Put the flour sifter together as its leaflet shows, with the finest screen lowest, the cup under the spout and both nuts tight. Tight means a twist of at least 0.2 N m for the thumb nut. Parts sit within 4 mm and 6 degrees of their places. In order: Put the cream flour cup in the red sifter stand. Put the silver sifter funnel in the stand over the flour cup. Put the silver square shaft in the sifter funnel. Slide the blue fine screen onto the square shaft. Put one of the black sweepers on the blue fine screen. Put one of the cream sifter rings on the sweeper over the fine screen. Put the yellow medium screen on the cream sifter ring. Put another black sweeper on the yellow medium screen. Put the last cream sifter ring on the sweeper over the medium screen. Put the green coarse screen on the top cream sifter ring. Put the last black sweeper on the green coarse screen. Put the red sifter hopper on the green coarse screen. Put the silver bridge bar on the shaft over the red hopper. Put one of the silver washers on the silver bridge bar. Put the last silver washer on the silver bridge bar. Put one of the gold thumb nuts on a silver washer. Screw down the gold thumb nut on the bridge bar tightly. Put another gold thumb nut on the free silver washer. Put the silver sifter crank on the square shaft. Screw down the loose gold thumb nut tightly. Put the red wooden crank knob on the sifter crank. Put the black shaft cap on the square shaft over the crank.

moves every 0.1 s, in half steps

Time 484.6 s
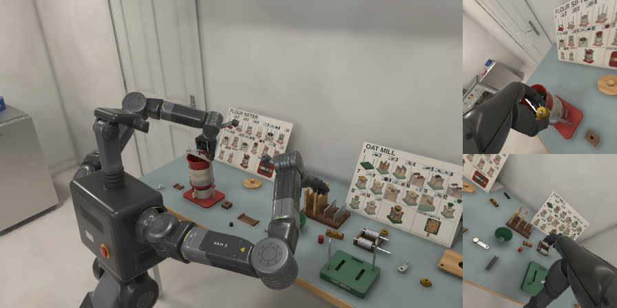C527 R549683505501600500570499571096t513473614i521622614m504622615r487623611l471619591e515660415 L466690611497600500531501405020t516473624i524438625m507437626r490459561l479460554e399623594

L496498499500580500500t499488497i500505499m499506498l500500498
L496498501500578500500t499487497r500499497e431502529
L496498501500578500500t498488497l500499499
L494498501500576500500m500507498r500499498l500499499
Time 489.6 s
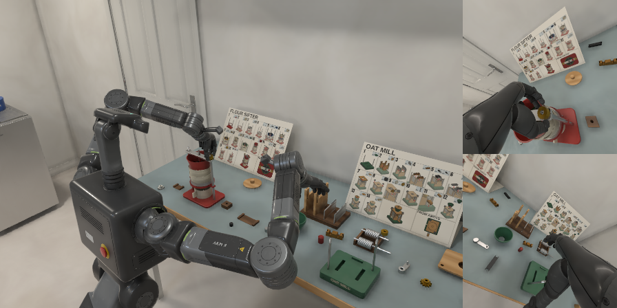C527 R549683505501600500570499571096t513473614i521622614m504622615r487623611l471619591e515660415 L466691612498600502477501403033t515477624i524429626m506429626r490460566l479461560e382621599

L498498500500394502500
L498500500500396502500
L496500497500394500500
L496500497498398500500e580540480
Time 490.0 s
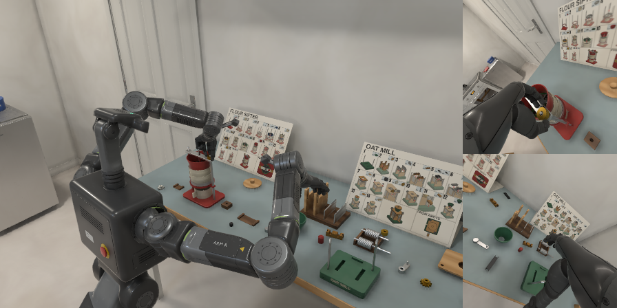C527 R549683505501600500570499571096t513473614i521622614m504622615r487623611l471619591e515660415 L466690612498600500550501413033t515477624i524429626m506429626r490460566l479461560e401622592

L496500497498410502500
L498500498498426502500
L498498498500446500500
L496498499500462500500
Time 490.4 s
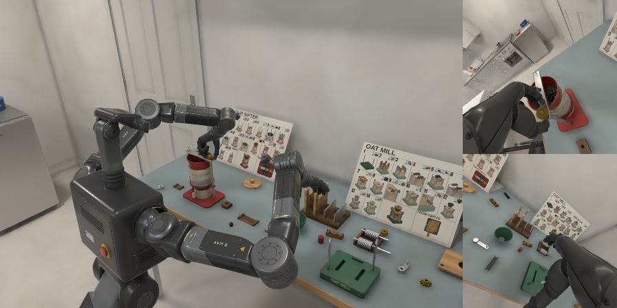C527 R549683505501600500570499571096t513473614i521622614m504622615r487623611l471619591e515660415 L466691611498600498585501447033t515477624i524429626m506429626r490460566l479461560e412629590

L496498499500480500500
hold
hold
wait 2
L496500499
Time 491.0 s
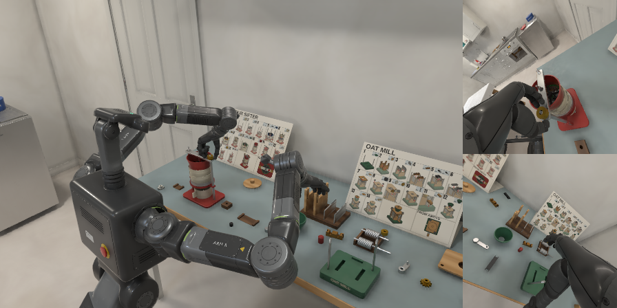C527 R549683505501600500570499571096t513473614i521622614m504622615r487623611l471619591e515660415 L466691611498600498588501452033t515477624i524429626m506429626r490460566l479461560e413631589

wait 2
Li500501500m500501500
Lt500495500i500505500m500506500
Li500505500
Li500506500m500506500
